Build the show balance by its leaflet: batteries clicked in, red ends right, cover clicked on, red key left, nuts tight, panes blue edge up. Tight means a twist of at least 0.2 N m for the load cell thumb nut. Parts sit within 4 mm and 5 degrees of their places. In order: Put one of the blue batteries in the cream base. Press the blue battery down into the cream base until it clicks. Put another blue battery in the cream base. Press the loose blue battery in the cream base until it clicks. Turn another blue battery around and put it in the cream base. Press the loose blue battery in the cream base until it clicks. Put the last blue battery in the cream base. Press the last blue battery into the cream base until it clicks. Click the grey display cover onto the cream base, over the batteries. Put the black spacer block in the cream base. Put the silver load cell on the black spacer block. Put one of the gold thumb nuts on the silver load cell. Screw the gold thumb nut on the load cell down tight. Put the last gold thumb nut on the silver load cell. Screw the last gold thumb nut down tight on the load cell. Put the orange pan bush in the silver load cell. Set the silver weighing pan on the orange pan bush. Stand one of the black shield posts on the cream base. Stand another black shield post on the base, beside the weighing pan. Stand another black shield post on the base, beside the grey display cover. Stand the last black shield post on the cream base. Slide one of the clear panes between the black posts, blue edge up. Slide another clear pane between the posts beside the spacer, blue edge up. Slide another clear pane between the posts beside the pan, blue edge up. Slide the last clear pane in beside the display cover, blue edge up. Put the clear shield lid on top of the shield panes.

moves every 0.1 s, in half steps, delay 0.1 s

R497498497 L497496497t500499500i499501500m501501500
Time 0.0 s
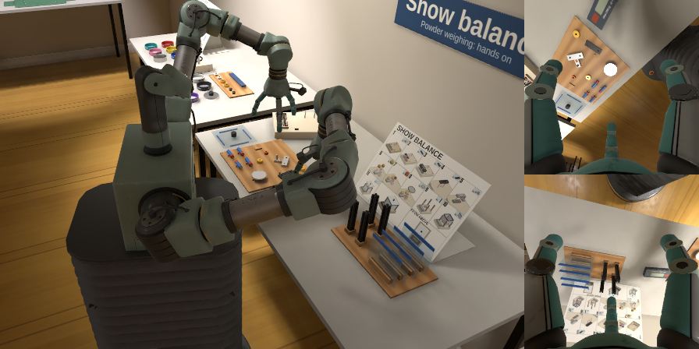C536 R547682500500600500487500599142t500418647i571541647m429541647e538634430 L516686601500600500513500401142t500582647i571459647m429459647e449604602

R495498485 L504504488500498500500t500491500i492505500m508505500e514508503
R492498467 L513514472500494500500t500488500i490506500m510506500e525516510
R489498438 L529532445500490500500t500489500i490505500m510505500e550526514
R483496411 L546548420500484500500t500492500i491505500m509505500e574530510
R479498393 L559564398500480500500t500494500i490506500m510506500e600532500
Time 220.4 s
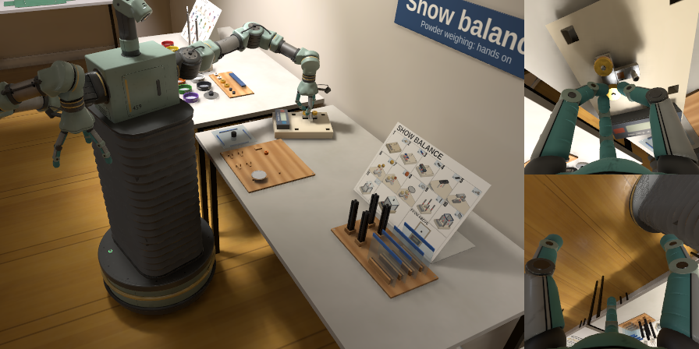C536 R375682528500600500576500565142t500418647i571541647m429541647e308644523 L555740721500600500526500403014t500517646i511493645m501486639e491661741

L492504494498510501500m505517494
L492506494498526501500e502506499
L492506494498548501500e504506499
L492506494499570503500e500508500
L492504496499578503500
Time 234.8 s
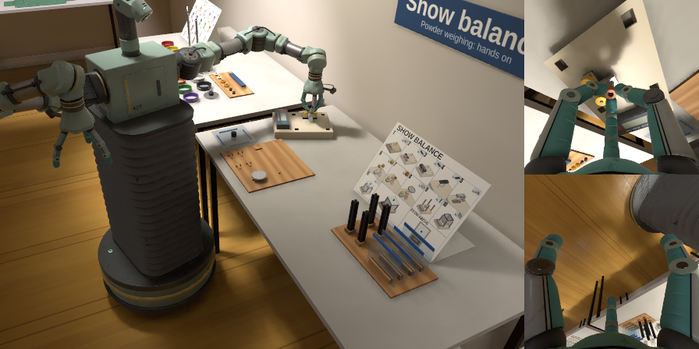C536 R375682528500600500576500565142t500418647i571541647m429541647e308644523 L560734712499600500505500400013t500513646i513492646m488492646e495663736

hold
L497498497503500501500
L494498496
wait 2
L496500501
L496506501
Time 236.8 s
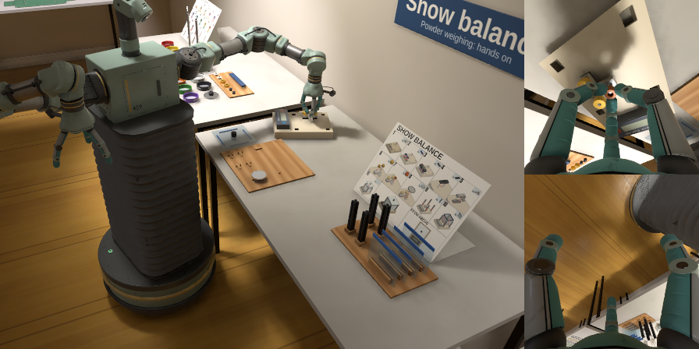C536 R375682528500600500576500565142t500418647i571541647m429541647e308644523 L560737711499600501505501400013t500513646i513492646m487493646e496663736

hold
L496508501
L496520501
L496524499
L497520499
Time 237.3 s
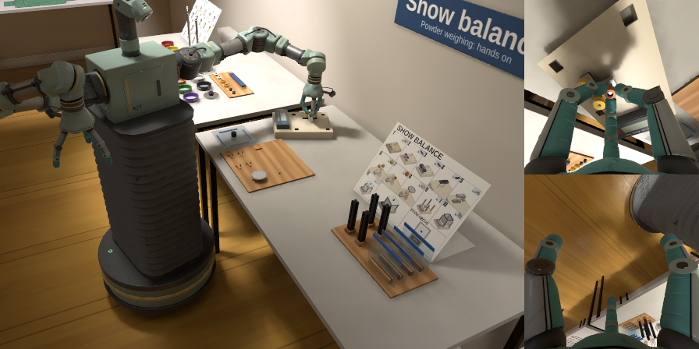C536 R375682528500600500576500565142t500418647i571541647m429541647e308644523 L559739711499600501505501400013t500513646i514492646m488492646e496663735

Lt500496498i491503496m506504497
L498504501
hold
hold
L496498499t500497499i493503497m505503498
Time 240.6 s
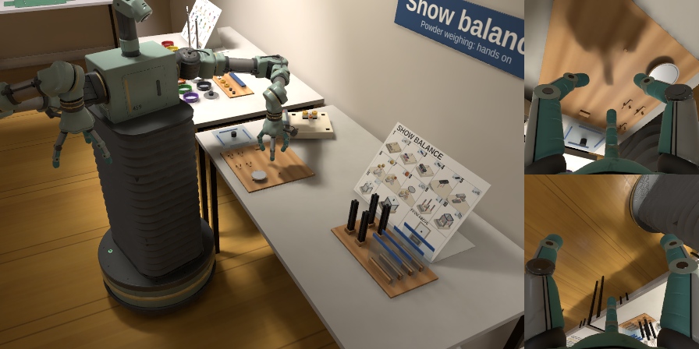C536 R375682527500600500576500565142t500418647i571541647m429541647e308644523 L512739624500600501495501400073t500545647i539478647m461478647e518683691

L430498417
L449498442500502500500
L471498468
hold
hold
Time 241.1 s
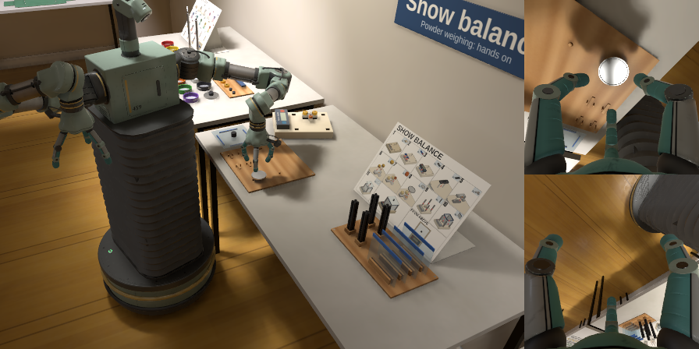C536 R375682527500600500576500565142t500418647i571541647m429541647e308644523 L499740609500600501493501400073t500545647i539478647m461478647e519686676

hold
hold
hold
L501498502
L501500504
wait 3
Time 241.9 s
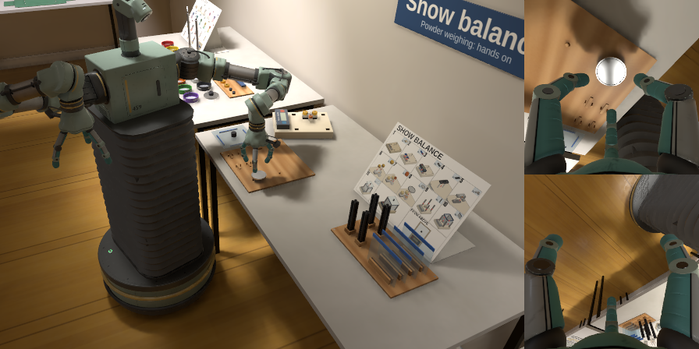C536 R375682527500600500576500565142t500418647i571541647m429541647e308644523 L500740609500600501493501400073t500545647i539478647m461478647e519686676

L506514498
L511532494
L514548493497500499500
L513550493
L509544497
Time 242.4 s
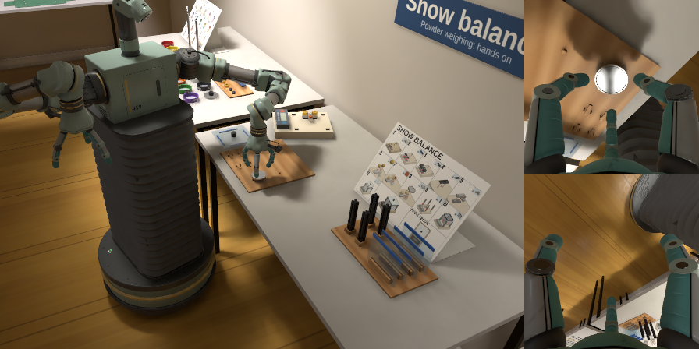C536 R375682527500600500576500565142t500418647i571541647m429541647e308644523 L502747608500600500493500400073t500545647i539478647m461478647e519689676

L504534499
L502520499
hold
hold
Lt500495500i496502500m504502500
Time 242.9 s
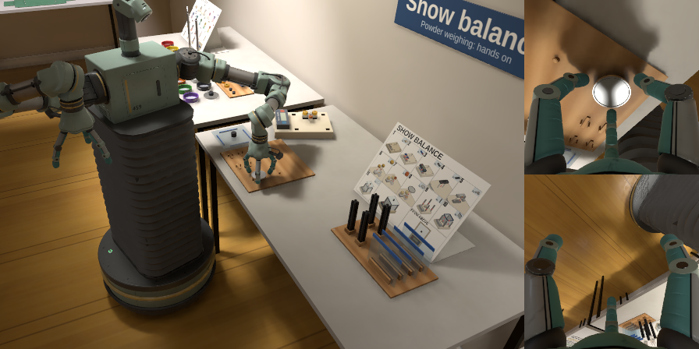C536 R375682527500600500576500565142t500418647i571541647m429541647e308644523 L502752607500600500493500400073t500545647i539478647m461478647e518692676

Lt500487500i490506500m511506500
Li490506500m511506500
Lt500494500i490506500m510506500
Lt500498499i499501499m501501499
Lt500495498i495503498m505503498
Lt500490497i491505497m510505496
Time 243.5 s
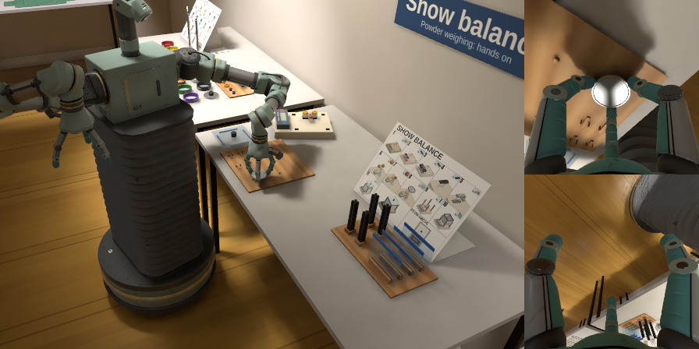C536 R375682527500600500576500565142t500418647i571541647m429541647e308644523 L502752607500600500493500400055t500535647i531482647m469482647e518692676

Lt500489497i488507496m513507496
Li488507496
hold
hold
L499484503
L500470506
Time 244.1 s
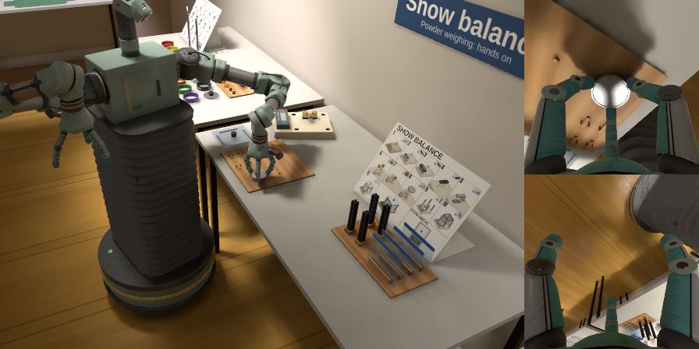C536 R375682527500600500576500565142t500418647i571541647m429541647e308644523 L502752607500600500493500400053t500533647i531482646m470482646e518692676

L511462524
L523464547500498500500
L543468580
L557472607500496500500
L568476624500496500500
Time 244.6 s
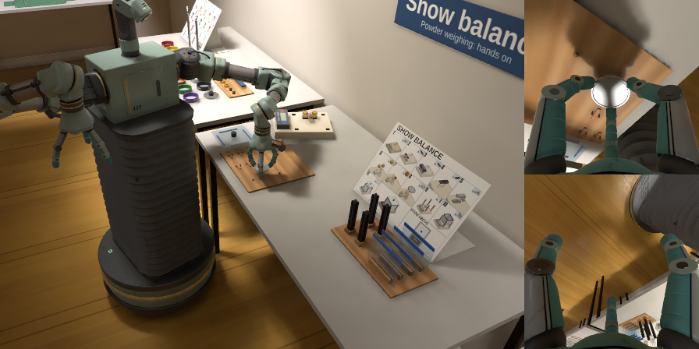C536 R375682527500600500576500565142t500418647i571541647m429541647e308644523 L507745616500600499494499400053t500533647i531482646m470482646e518685689

L571476632500496500500
L571476632500496500500
L571476632502496499500
L569476633502496499500
L571474632500496500500
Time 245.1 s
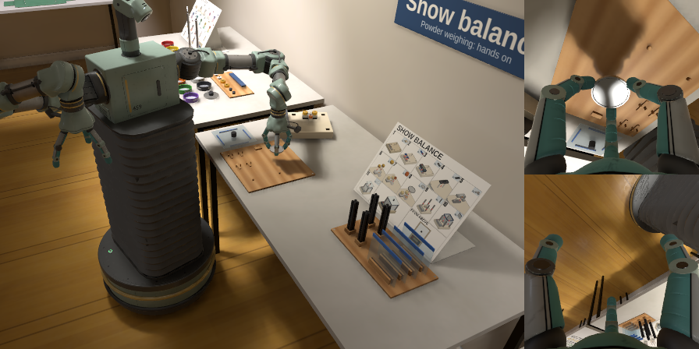C536 R375682527500600500576500565142t500418647i571541647m429541647e308644523 L523740644500600500497500400053t500533647i531482646m470482646e510675716

L571474632500494500500
L571474632i487506496m511508496
L569476633501496497500
L571476632499496498500
L571476632499496498500
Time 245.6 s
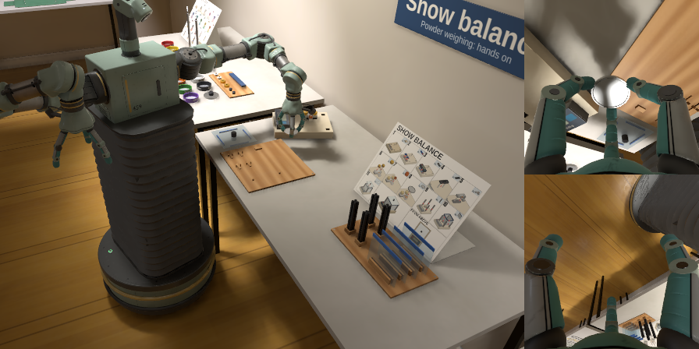C536 R375682528500600500576500565142t500418647i571541647m429541647e308644523 L538736672500600499500499400052t500533647i530482646m470483646e499665732

L571474632500496500500
L568474631502496499500m512506496
L567476627502496499500e483494517
L557482611501496497500
L548488591
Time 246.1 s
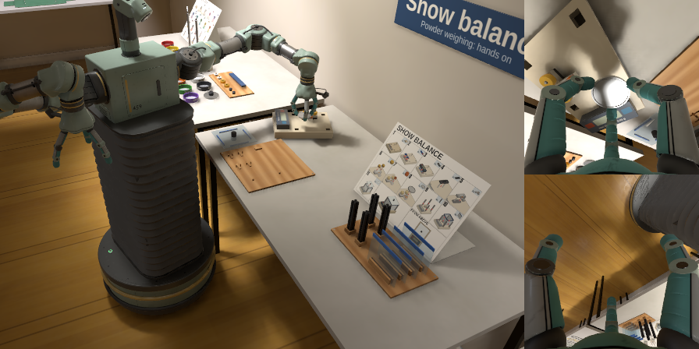C536 R375682528500600500576500565142t500418647i571541647m429541647e308644523 L553731700500600499503499400052t500533647i530482646m470483646e494661738

L531500563
L519508542502498499500i489507496m513506496
hold
L503502509
L499498503
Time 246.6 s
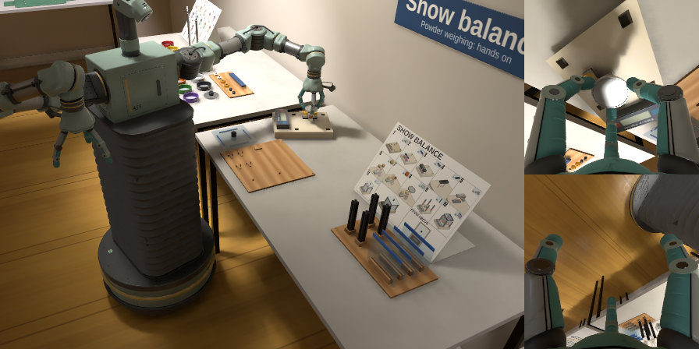C536 R375682528500600500576500565142t500418647i571541647m429541647e308644523 L560732711501600500505500400052t500533647i531482646m470482646e494662737

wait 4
L497496499
L495494498498500501500
hold
hold
hold
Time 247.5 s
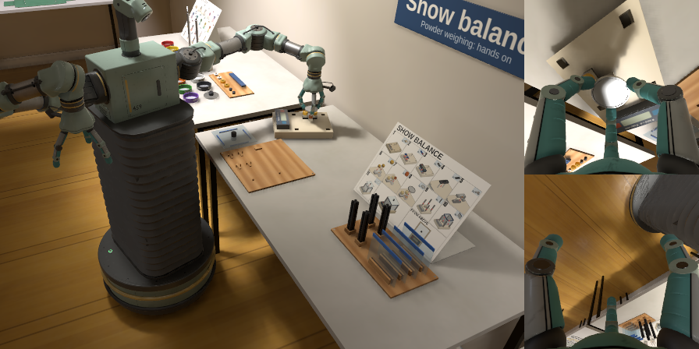C536 R375682528500600500576500565142t500418647i571541647m429541647e308644523 L559732711501600499505499400052t500533647i531482646m470482646e494662737

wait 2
L500498500
L500502500
L500508500
L497510499
L497510499
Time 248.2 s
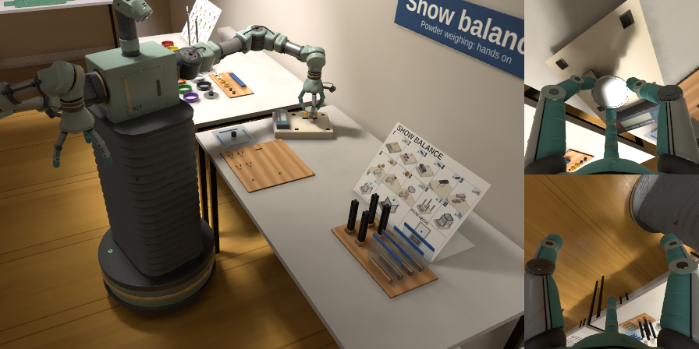C536 R375682528500600500576500565142t500418647i571541647m429541647e308644523 L560733711500600499505499400052t500533647i531482646m470482646e495662737

hold
hold
hold
hold
L498504501
L498508501
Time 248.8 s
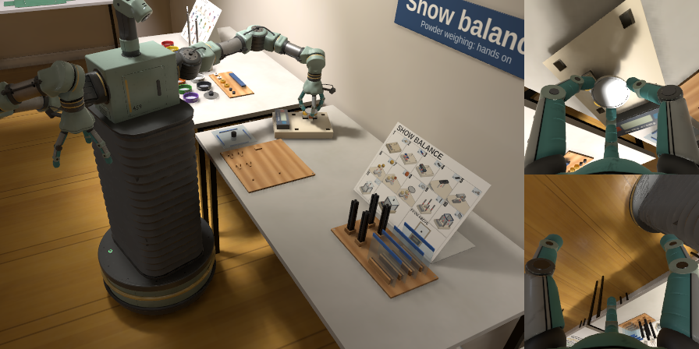C536 R375682528500600500576500565142t500418647i571541647m429541647e308644523 L560735711501600499505499400052t500533647i531482646m470482646e495662737

L496508501
Li488506497m512507496
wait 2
Lt500495499i494503499m506504499
Lt500501500i499500500m500500501
Lt500502500i501499500m499499500
Lt500503500i502499500m498499500
Lt500503500i503498500m497498500
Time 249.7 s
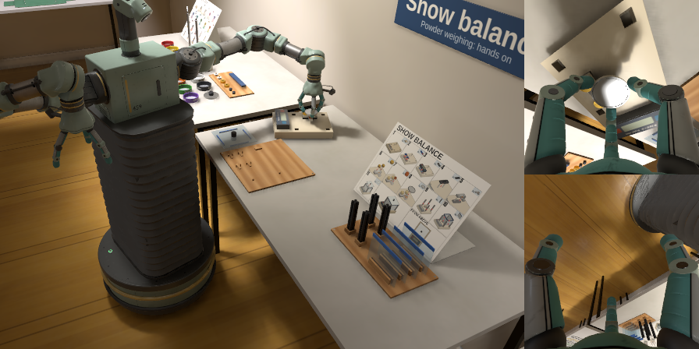C536 R375682528500600500576500565142t500418647i571541647m429541647e308644523 L559736711501600499505499400057t500535647i533481647m469481647e495662737

Lt500508500i506497500m494497500
Li505497500
Li502499500
hold
hold
L497488499t500491500i493504500m507505500
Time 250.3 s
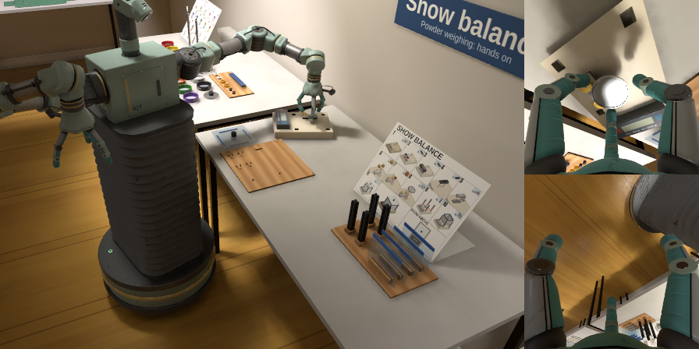C536 R375682528500600500576500565142t500418647i571541647m429541647e308644523 L560736711501600499505499400069t500543647i537479647m463478647e495662737

L497472499t500488500i490506500m510507500
L497460492t500488500i490506500m510506500
L496462478500502500500t500496500i493504500m507504500
L492472448500506500500t500496499i495503499m505503499
L489484410500508500500t500492498i491505497m509505497
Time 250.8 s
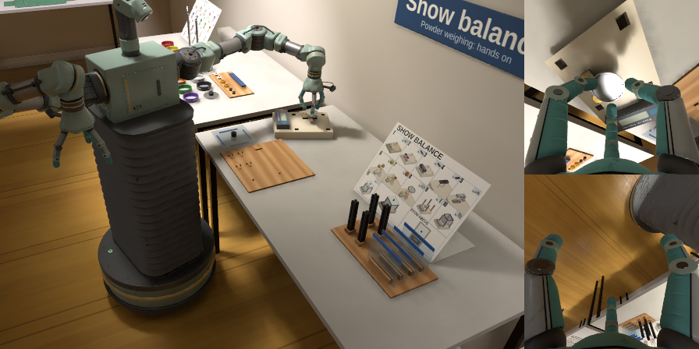C536 R375682528500600500576500565142t500418647i571541647m429541647e308644523 L559730708501600499504499400044t500530647i526485647m475485647e495662737

L486492378500510500500t500497500i497501500m503502500
L484496359500512500500i499501500m502501500
L483498351500514500500t500497499i496503499m505503499
L480498350500514500500t500499500i500501500m501500500
L482498349500514500500t500496499i496502499m504502499
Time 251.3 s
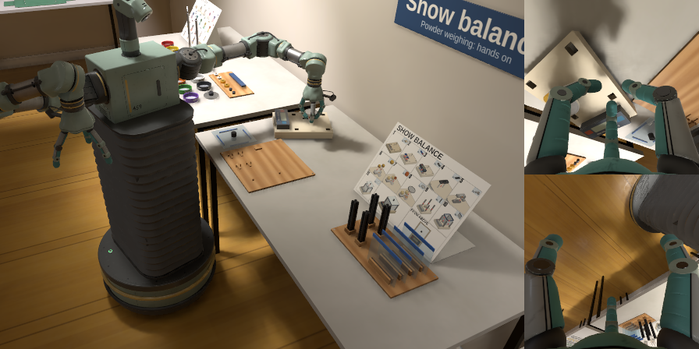C536 R375682527500600500576500565142t500418647i571541647m429541647e308644523 L556730679500600499495499400030t500524645i520489645m481489645e504668726

L482498349500514500500t500502501i502498501m496498501
L482498349500514500500e555536398
L482498349500514500500
L482496349500514500500
L482498349499514498500i501500501
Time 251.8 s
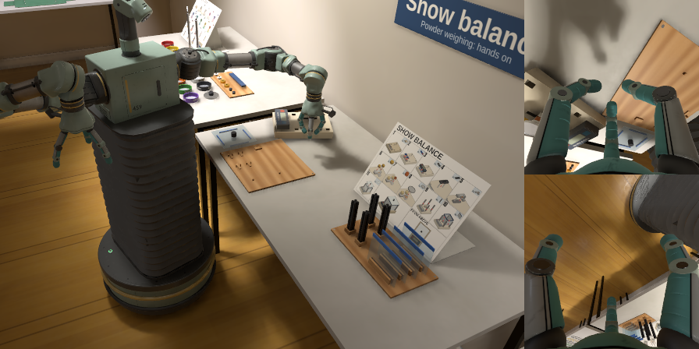C536 R375682527500600500576500565142t500418647i571541647m429541647e308644523 L553730646500600500485500401035t500526646i522487646m478487646e515676705

L483498351499512498500
L483498351499512498500
L483498351500514500500
L482498349500514500500
L482500354500514500500
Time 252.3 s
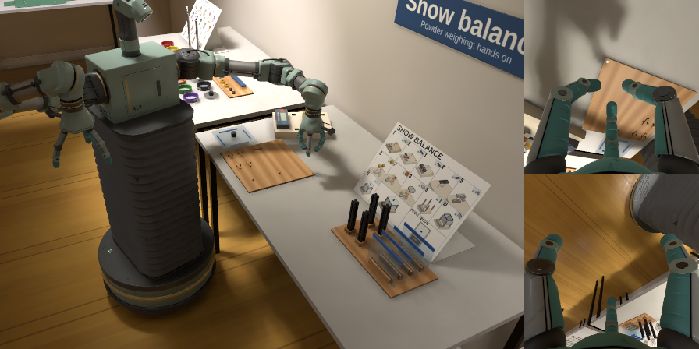C536 R375682527500600500576500565142t500418647i571541647m429541647e308644523 L550731614500600500475500403036t500526646i523487647m477487646e520679677

L481498358499512498500
L484498378499510498500
L489496409499508498500
L493498445499506498500
L495498474
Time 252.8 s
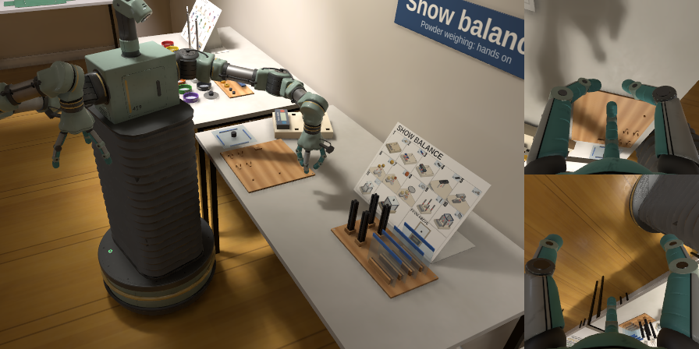C536 R375682527500600500576500565142t500418647i571541647m429541647e308644523 L547731589500600500468500405036t500526646i523487647m477487646e519678654

hold
hold
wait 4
L499498504
L502498506
hold
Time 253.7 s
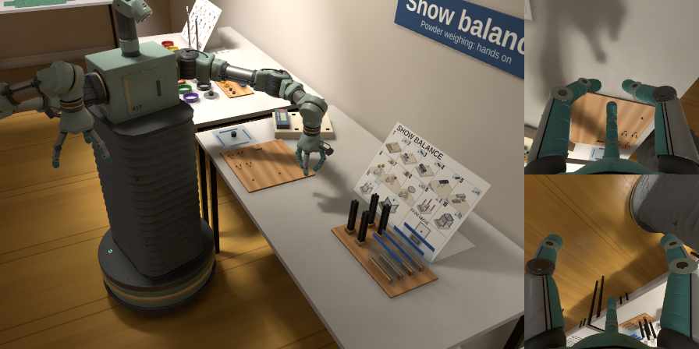C536 R375682527500600500576500565142t500418647i571541647m429541647e308644523 L547731588501600500467500405036t500526646i523487647m477487646e518678653

hold
hold
hold
R499492503 L498492501
R499480503e504482499 L498480501e497490491
R499462503e504464499 L496462501e497472491
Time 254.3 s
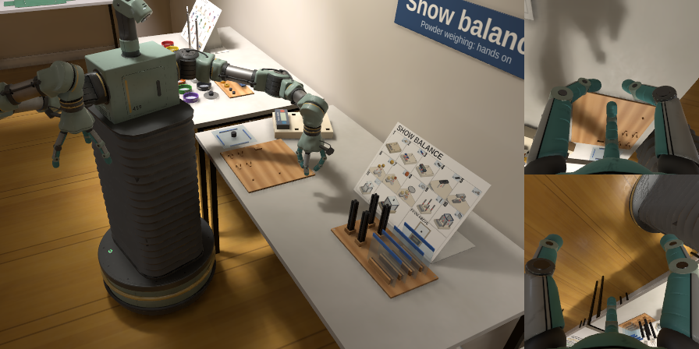C536 R375681527500600500576500565142t500418647i571541647m429541647e308644523 L547730588501600500467500405036t500526646i523487647m477487646e518677653

R499446503e504448499 L497444503e497454492
R499436503e506442498 L499436503e499442492
R499438503e506444498 L499438503e499442492
R499444503e504446499 L499444503e499446492
R499458503e501454497 L499458503e497456492
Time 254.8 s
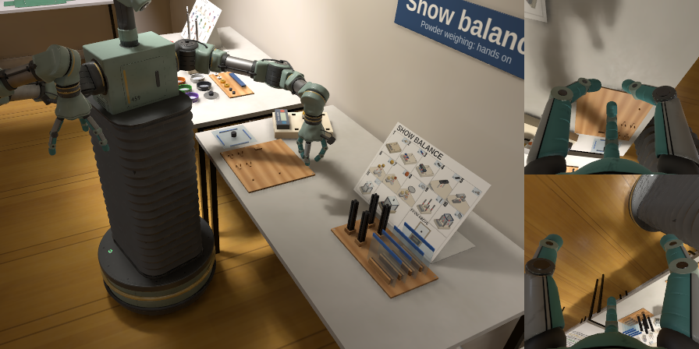C536 R375669527500600500576500565142t500418647i571541647m429541647e308632523 L547718588501600500467500405036t500526646i523487647m477487646e518666653

hold
L499490503
hold
hold
hold
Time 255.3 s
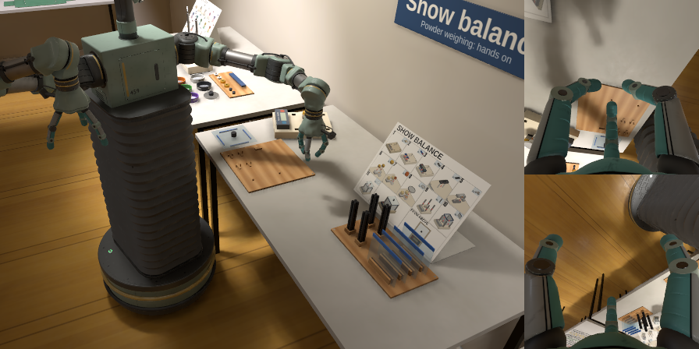C536 R375666527500600500576500565142t500418647i571541647m429541647e308629523 L547715588501600500467500405036t500526646i523487647m477487646e518663653

hold
B501500500
B505499500
B514498500
R501498497 B523496500
B532494500
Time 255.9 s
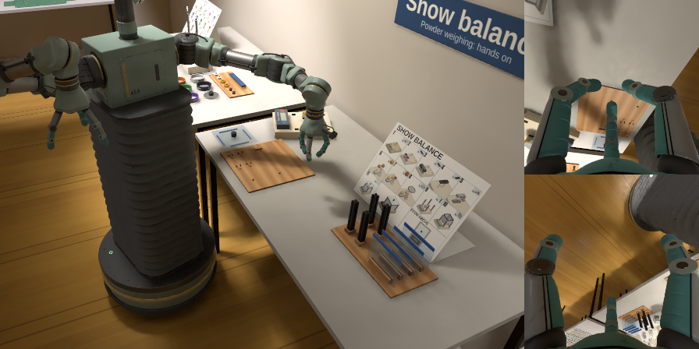C536 R377666524500600500576500565142t500418647i571541647m429541647e311628518 L550715585501600499467500405036t500526646i523487647m477487646e521663648

B539493500
B545492500
B549492500
B552491501
B552491501
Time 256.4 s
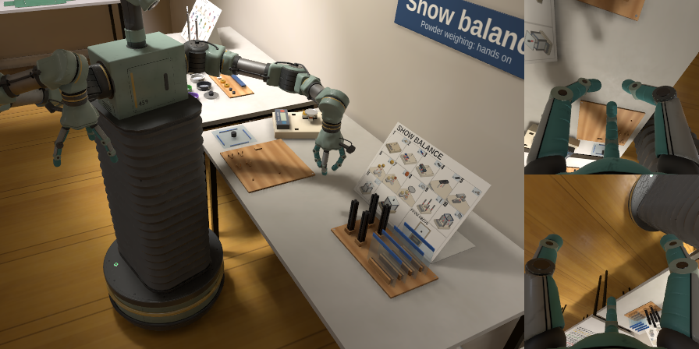C536 R390666502500600500576500565142t500418647i571541647m429541647e324628497 L563715563501600500467500405036t500526646i523487647m477487646e534663627

B551491500
B548492500
B543493500
B537494500
B530495500
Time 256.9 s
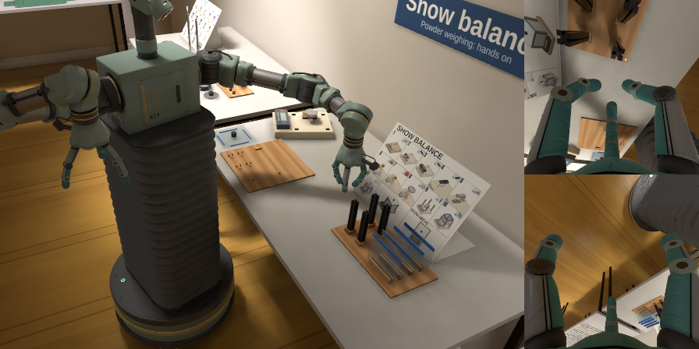C536 R403666480500600500576500565142t500418647i571541647m429541647e336628477 L576715542501600500467500405036t500526646i523487647m477487646e546663607

B522496500
B512498500
hold
hold
hold
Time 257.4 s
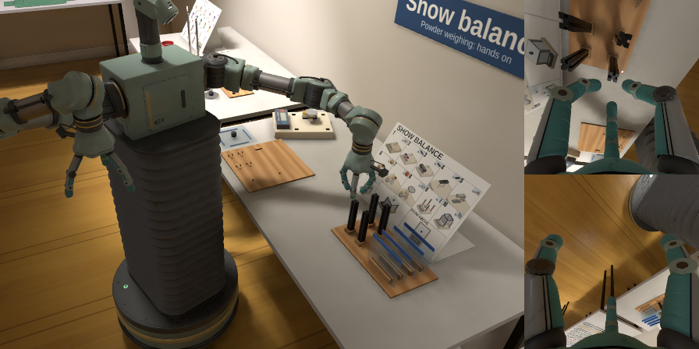C536 R406666476500600500576500565142t500418647i571541647m429541647e339629471 L578715537501600500468500405036t500526646i523487647m477487646e550663602

hold
hold
hold
hold
hold
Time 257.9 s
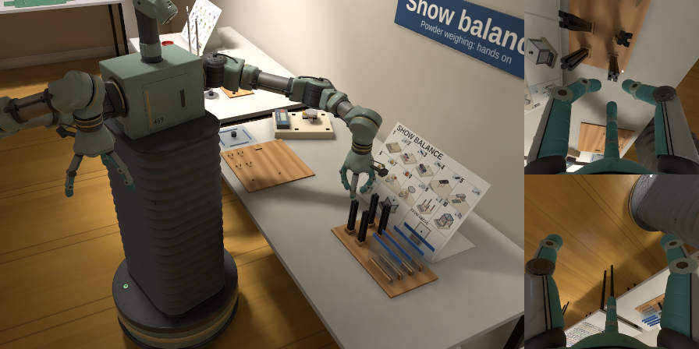C536 R406666475500600500576500565142t500418647i571541647m429541647e339628471 L579715537500600500467500405036t500526646i523487647m477487646e549663601

hold
hold
hold
hold
L504512492
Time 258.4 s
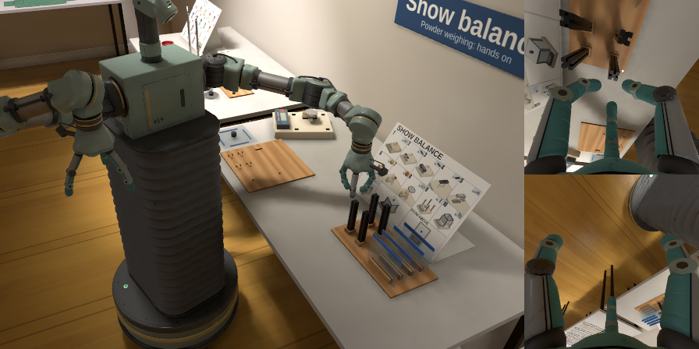C536 R406666475500600500576500565142t500418647i571541647m429541647e339628471 L579715537501600500467500405036t500526646i523487647m477487646e549663601

L507528485
L507548483501500502500
L506558487
L502564495
L499566498
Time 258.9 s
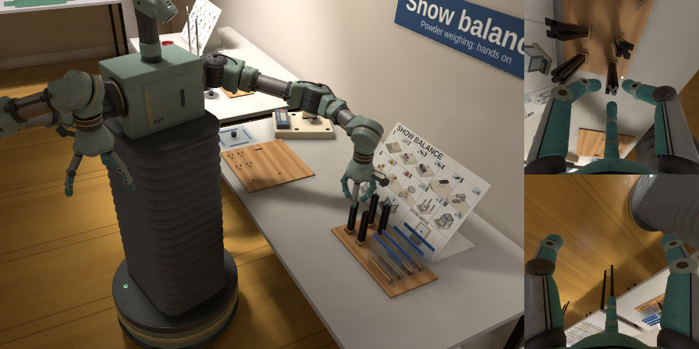C536 R406666475500600500576500565142t500418647i571541647m429541647e339628471 L580725534500600501468500405036t500526646i523487647m477487646e548668596

L499568503
L499566503
L499558503
L498548501
L498530501
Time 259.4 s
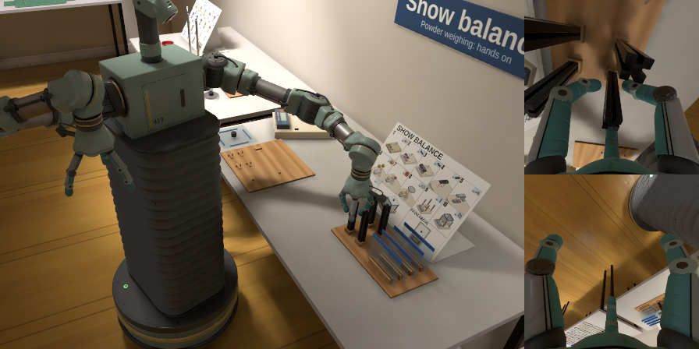C536 R406666476500600500576500565142t500418647i571541647m429541647e339628471 L580739534500600500468500405036t500526646i523487647m477487646e545675595

L499512503
hold
Lt500496500i496502500m503501500
Lt500488500i489506500m510505500
hold
